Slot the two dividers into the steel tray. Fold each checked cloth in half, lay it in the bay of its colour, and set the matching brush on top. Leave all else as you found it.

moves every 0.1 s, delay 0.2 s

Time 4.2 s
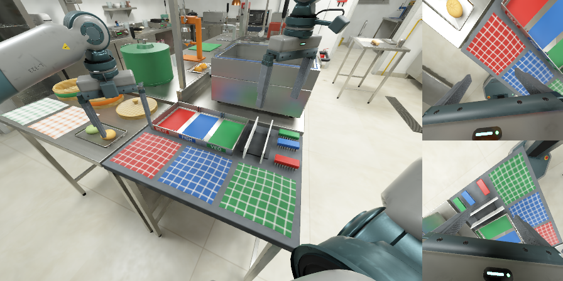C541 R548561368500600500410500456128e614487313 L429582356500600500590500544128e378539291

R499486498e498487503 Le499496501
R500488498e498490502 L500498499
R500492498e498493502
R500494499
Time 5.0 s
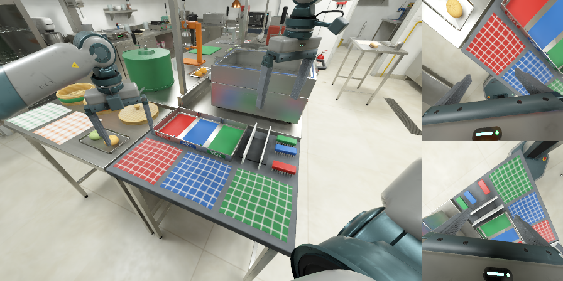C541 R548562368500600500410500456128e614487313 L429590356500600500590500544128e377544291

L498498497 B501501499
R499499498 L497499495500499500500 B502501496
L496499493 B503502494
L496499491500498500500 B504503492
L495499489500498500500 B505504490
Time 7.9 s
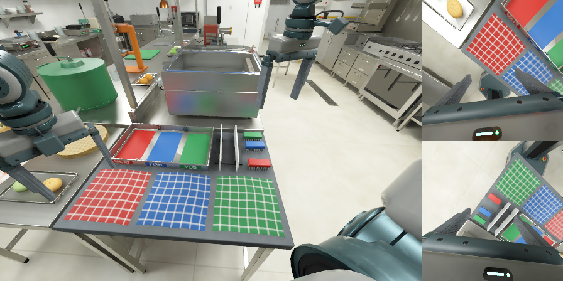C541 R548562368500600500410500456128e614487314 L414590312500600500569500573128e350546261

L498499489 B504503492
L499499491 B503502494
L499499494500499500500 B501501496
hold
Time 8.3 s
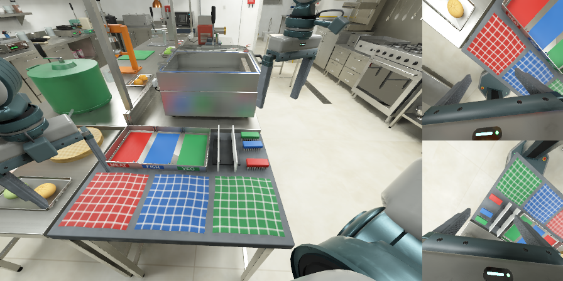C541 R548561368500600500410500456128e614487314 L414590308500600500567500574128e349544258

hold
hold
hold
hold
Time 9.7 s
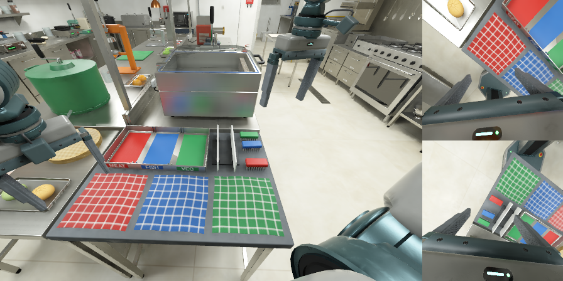C541 R552561367497600499407497464128e617488311 L413590307500600500566500575128e348544257

R514498492498512504500e514507489
R515499491498512504500e515509488
R515500490498513505500e516510488
R515501489497513506500e517512487
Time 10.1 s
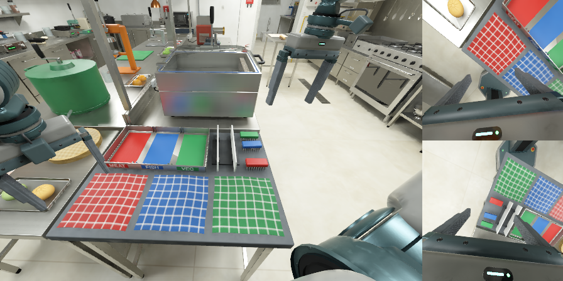C541 R557561365491600498403491478128e622490307 L413590307500600500566500575128e348544257

R514502489496514506500
R514503488495514507500
R513503488495515507500
R511504487494515507500
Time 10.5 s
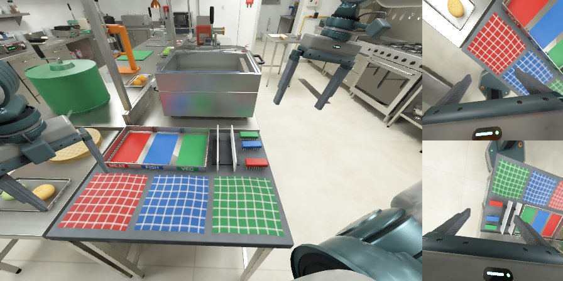C541 R562561362483599496402483495128e630495301 L413590307500600500566500575128e348545258

R509505486494515508500
R507507486493515508500
R505507486492515509500e517525491
R503508487491514509500e516528494
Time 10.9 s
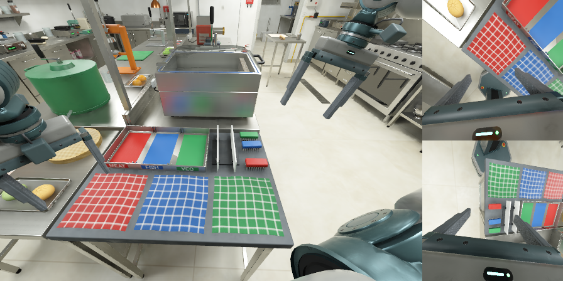C541 R566563358472596493405474515128e637503296 L413590307500600500566500575128e348545257

R501509488491513509500e516531496
R500511490491512509500e515533499
R498513492491510509500e514536502
R496516496492508509500e511539507
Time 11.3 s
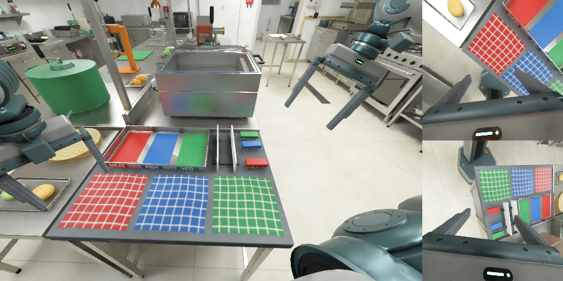C541 R567567354460591489413466535128e643513293 L413590307500600500566500575128e348545258

R493518500493506508500e509542512
R490520503493505508500e506543516
R486520504493503507500e503543520
R483520504493502506500e500542523
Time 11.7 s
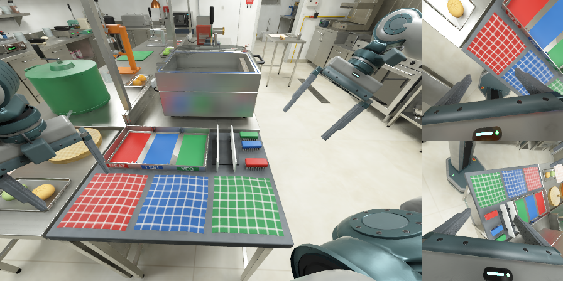C541 R566573353449584484421460547128e648526293 L413590307500600500566500575128e348545258

R479518504493500505500e496540527
R475517504494499505500e493537529
R472516504494498504500e490534531
R470513505495498503500
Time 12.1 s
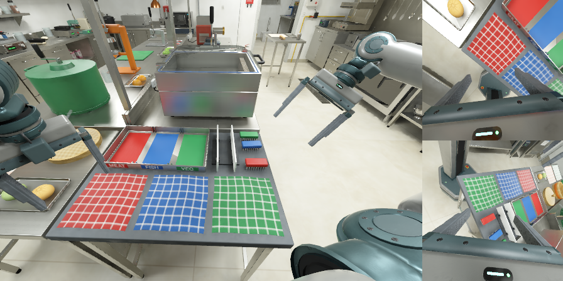C541 R560580355442578478425459552128e649540300 L413589307500600500566500575128e348544257

R468513506495497502500
R466513508497495501500
R464513510499493499500
R463513512501492498500e471520544
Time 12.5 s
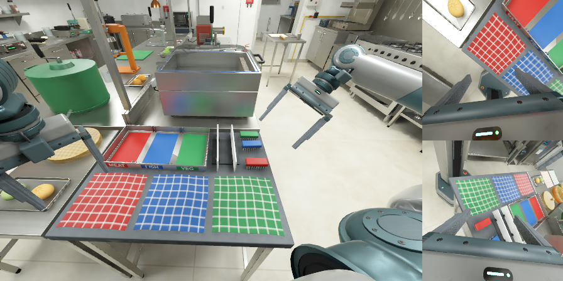C541 R549585357440574471425460553128e644551312 L413589307500600500566500575128e348544257

R462513513503491497500e471501541
R462511514505490496500e470487540
R461511514506490494500e465486542
R460508515507489492500e461486543
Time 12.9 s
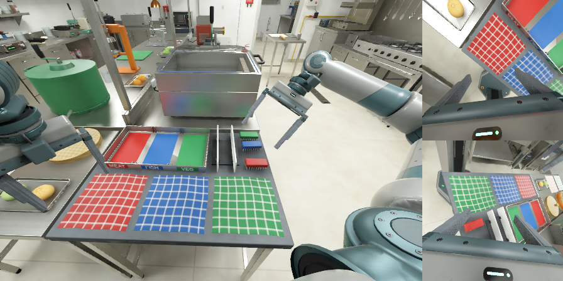C541 R536591361445576465419461545128e635560326 L413590307500600500566500575128e348545257

R462505515508490492500e460484540 Le501499501
R467503514508491492500e462483533
R472501513509492492500e464481529
R474498512509492491500e465478526
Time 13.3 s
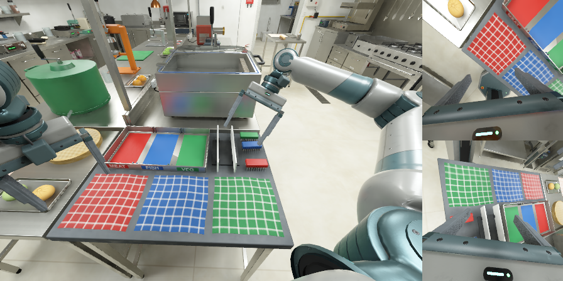C541 R523594367456583465411466531128e622555340 L413590307500600500566500575128e349544257

R476496512510493491500e465475523
R478496513510493490500e466474520
R481494513510494490500e467473517
R484492513510495491500e468472514
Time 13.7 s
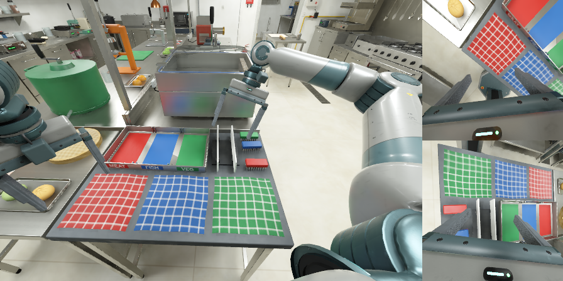C541 R513594372469591471405473518128e609547349 L413590307500600500566500575128e348544257

R487491513510496491500e471472511
R489491513509496491500e472473509
R490490512509496492500e474474507
R492490512509497492500e476476505
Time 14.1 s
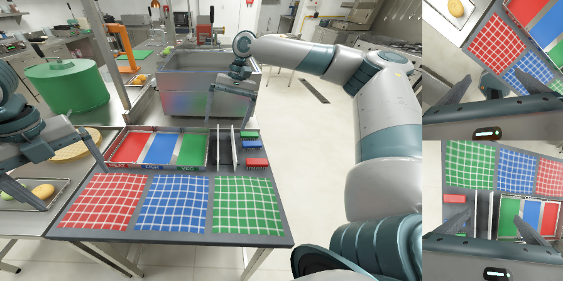C541 R508591377482596481402483509128e599537354 L413589307500600500566500575128e349544257

R494489511508497493500e479477503
R495489510508498493500e480479503
R497489509507498494500e483481502
R497491507506499495500e485484501
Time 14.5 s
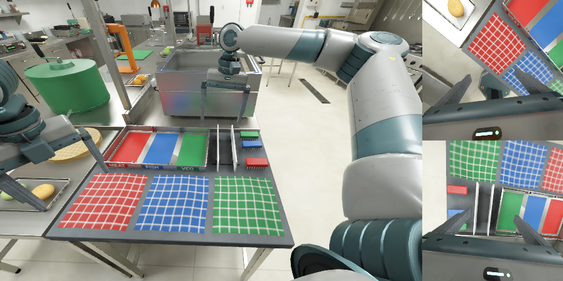C541 R505588381491599490400492504128e590527356 L414590307500600500566500575128e349544257

R498492506505499496500e487486500
R498493505504499497500e489489500
R499493504503499497500
R500495502
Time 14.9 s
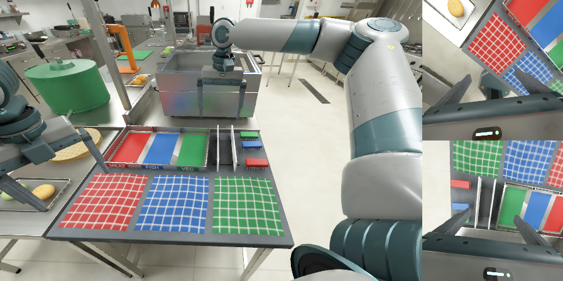C541 R504585384498600497400498502128e585521356 L414590307500600500566500575128e349544257

R500497500502500499500
hold
hold
hold
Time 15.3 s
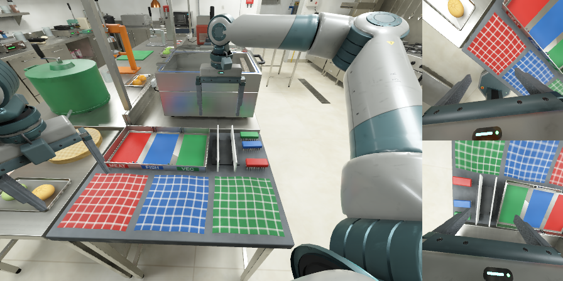C541 R504584385500600500400500501128e584519355 L414590307500600500566500575128e349544257

hold
hold
hold
R501498498
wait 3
R500507499500500500474
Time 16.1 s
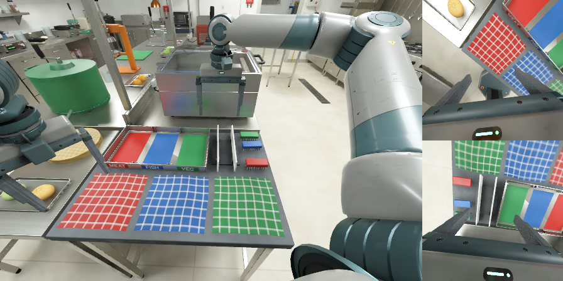C541 R504584385500600500400500501128e584519355 L414590307500600500566500575128e349544257

R501516499500500500460
R501525498500500500460
R501530498500500500460
R500535498500500500468e498515505
R500539499500500500475e497516506
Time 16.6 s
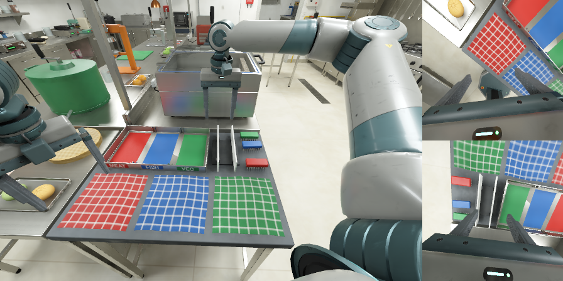C541 R504589385500600500400500501084e584521356 L414590307500600500566500575128e349544257

R500541499e497517506
R500541499
R500540499
R499539500
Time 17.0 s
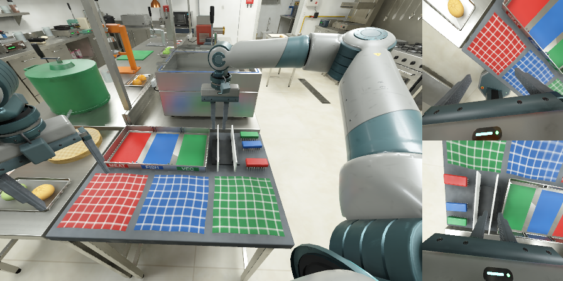C541 R504603385500600500400500501030e584526358 L414590307500600500566500575128e349544257

R499537499
R500534499
R500529499
R500524499e494510504
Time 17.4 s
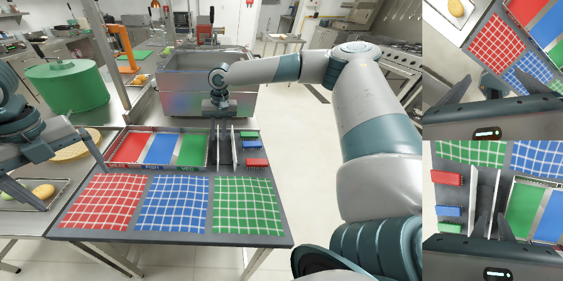C541 R504617385500600500400500501030e583534360 L414590307500600500566500575128e349544257

R500515499
hold
hold
hold
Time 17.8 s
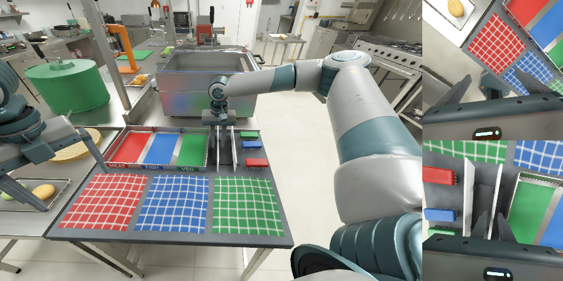C541 R504627385500600500400500501030e582538361 L414590307500600500566500575128e349544257

R500498499500500500470
hold
hold
R500499499
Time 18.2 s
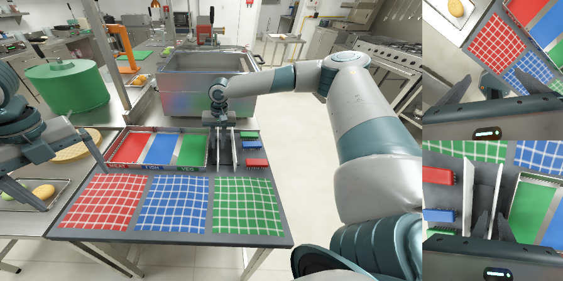C541 R504627385500600500400500501016e582538361 L414590307500600500566500575128e349544257

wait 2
R500493499
R500486498
R500479498
R500475498
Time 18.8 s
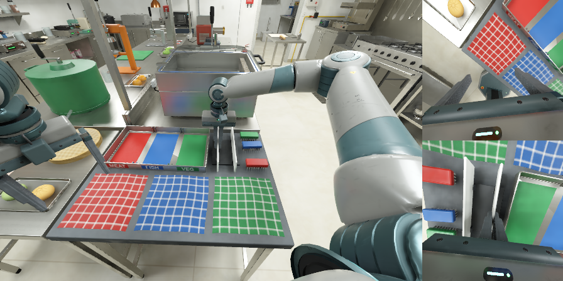C541 R504627385500600500400500501005e582538361 L414590307500600500566500575128e349544257

R498473500
R495473500
R486478500
R478483500
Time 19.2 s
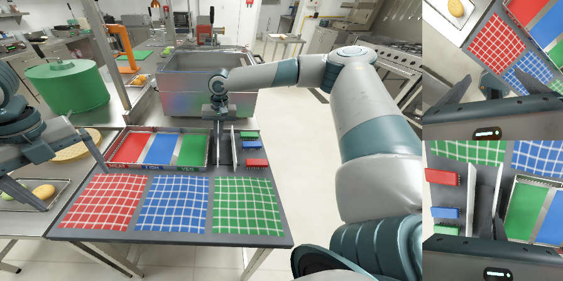C541 R503619385500600500400500501005e583535360 L414590307500600500566500575128e349544257

R471491500e469493507
R467495501
R465497501501501500500
R464498501
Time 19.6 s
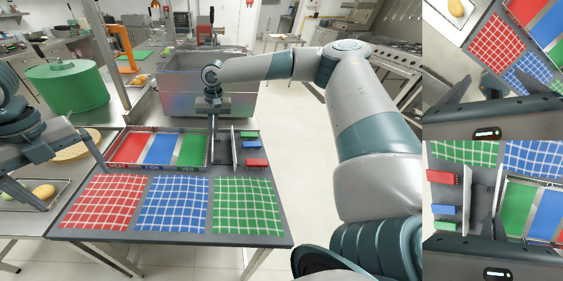C541 R497613386500600499400500501005e577531361 L413590307500600500566500575128e349544257

R464498501
R464498502
R464498503500501501500
R465498503e462500503
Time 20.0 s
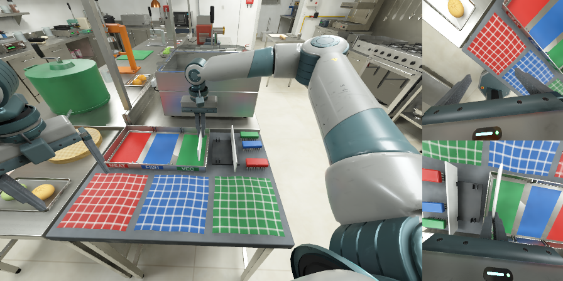C541 R484612386501600500400501502005e564530363 L414590307500600500566500575128e349544257

R466499502
R468499501
R470500501501501500500
R472500501
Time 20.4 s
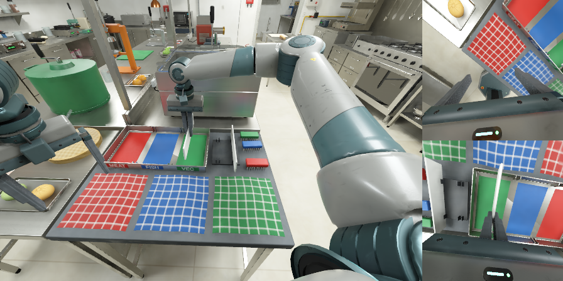C541 R471612387500600499400500503005e552530364 L414590307500600500566500575128e349544257

R475503501
R479507500
R486512499
R493513499
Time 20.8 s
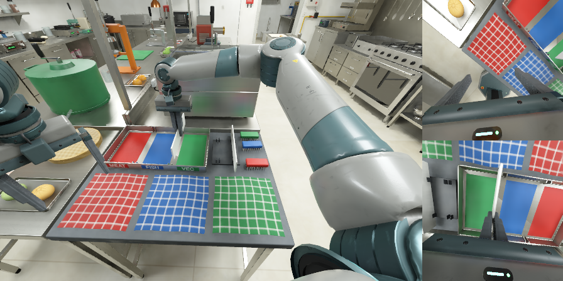C541 R460613388500600500400500504005e541532364 L414590307500600500566500575128e349544257

R498509499
R500504499
hold
hold
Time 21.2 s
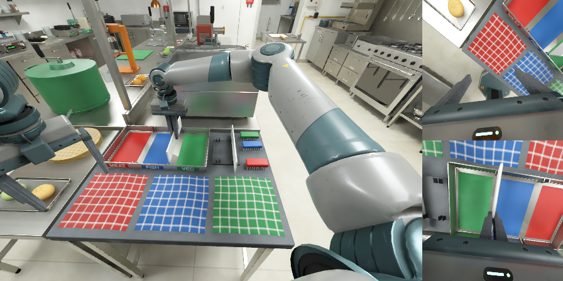C541 R456617388500600500400500504005e537534364 L414590307500600500566500575128e349544257

R501499499
hold
hold
R502499499
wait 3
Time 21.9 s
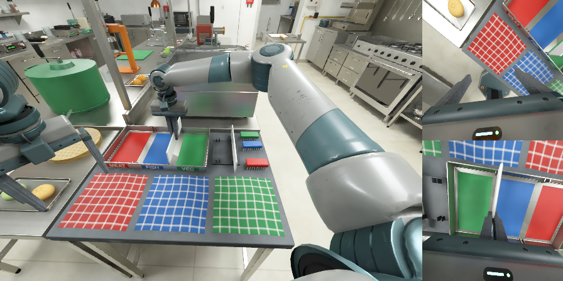C541 R456618388500600500400500504005e537535364 L414590307500600500566500575128e349544257

R501501500
R501503500
R501505500
R501505500
R501506499
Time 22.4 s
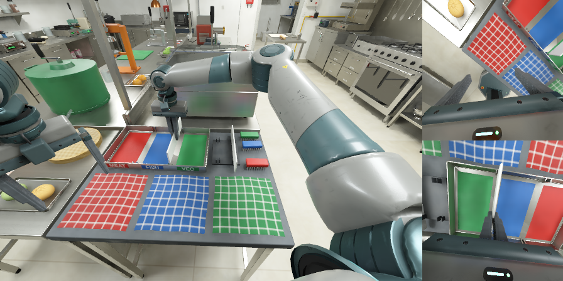C541 R457618388500600500400500504005e537535364 L414590307500600500566500575128e349544257

R500506499
R500508499e496504500
R500508499
R501508499
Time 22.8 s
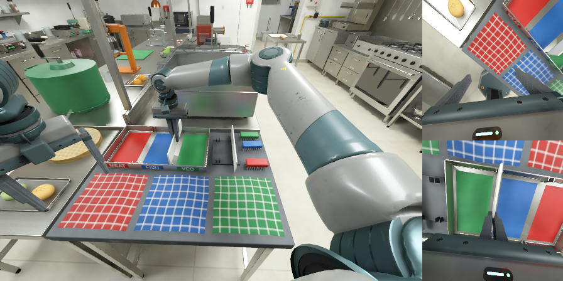C541 R457621388500600500400500504005e537537364 L414590307500600500566500575128e349544257

R501508499
R501508499
R501508499
R500507499
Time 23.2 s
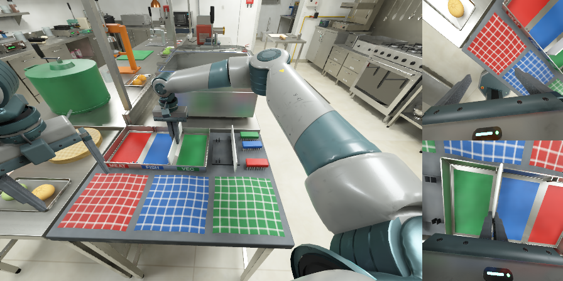C541 R456624388500600500400500504005e537538365 L414590307500600500566500575128e349544257

R500506499
R501504499
R501503499
R502502499
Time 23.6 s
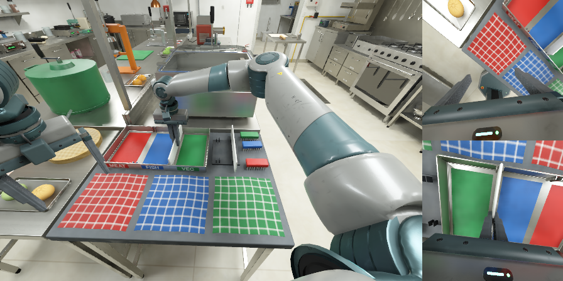C541 R456628388500600500400500504005e536540365 L414590307500600500566500575128e349544257

R502503499
hold
hold
hold
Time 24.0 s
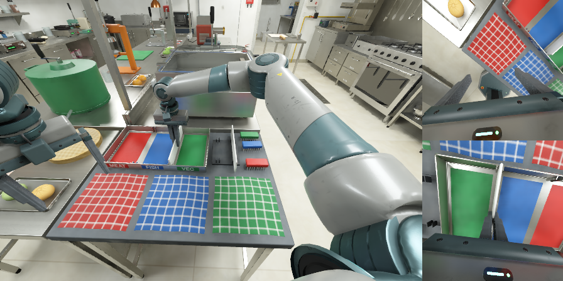C541 R456628388500600500400500504005e536540365 L414590307500600500566500575128e349544257

R501504499
R501505499
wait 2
R501503499
R501501499500500500525
R502500499
R502499499
hold
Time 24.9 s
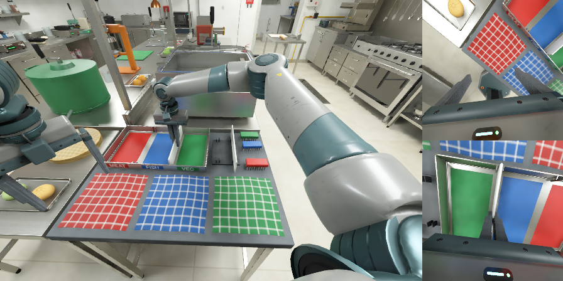C541 R456628388500600500400500504013e536541365 L414590307500600500566500575128e349544257

R501496499
hold
hold
hold
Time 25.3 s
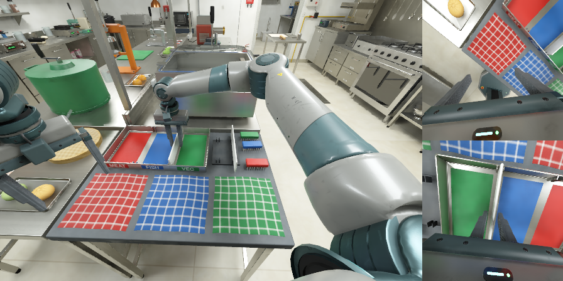C541 R457628388500600500400500504030e536540365 L414590307500600500566500575128e349544257

R501491499
R500481499
R500472499e498485497
R500467499
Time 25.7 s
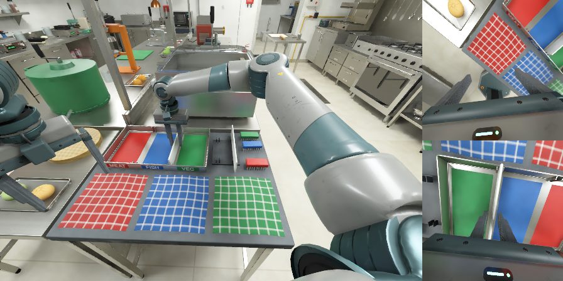C541 R457626388500600500400500504030e537540365 L414590307500600500566500575128e349544257

R505465499
R512465499
R524474498
R535483497
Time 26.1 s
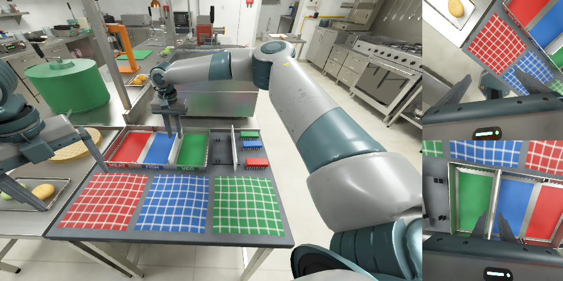C541 R457614388500600500400500504030e538533364 L414589307500600500566500575128e349544257

R544493496e539494500
R548497496500499500500e543496499
R549499496e544498498
R550499496e545501496
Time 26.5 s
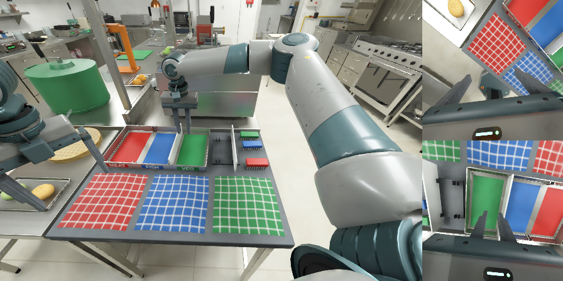C541 R469609388500600500400500504030e549529364 L414590307500600500566500575128e349544257

R551499496e545502494
R551500495499499499500e545504493
R550500495e543504492
R549500495e542504490
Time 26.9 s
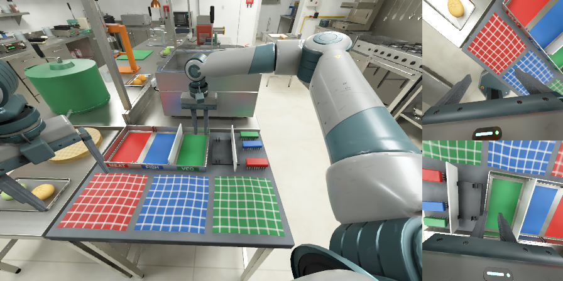C541 R487609387499600500400499503030e566528362 L414590307500600500566500575128e349544257

R549501495500499500500e542505488
R549500495
R548500495
R544503496
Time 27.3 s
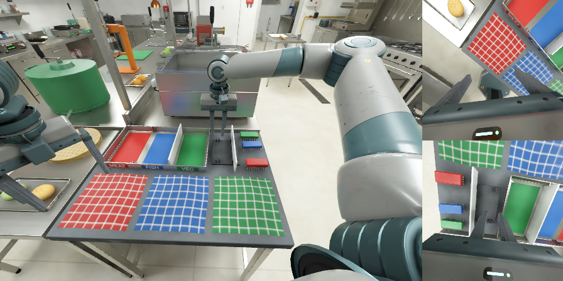C541 R505610386499600500400499502030e583530359 L414590307500600500566500575128e349544257

R534513497
R523524499
R512531499
R505532499e498512503
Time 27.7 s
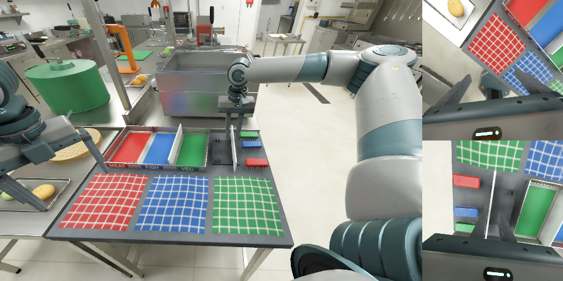C541 R520613385499600500400499501030e598533354 L413590307500600500566500575128e348544257

R501529499
R500525498
R500515498
hold
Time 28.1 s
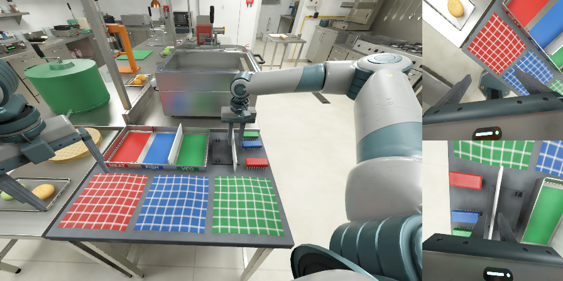C541 R522624385500600500400500501030e599537354 L413590307500600500566500575128e349544257

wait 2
R499499499
hold
R498499499
R498499499
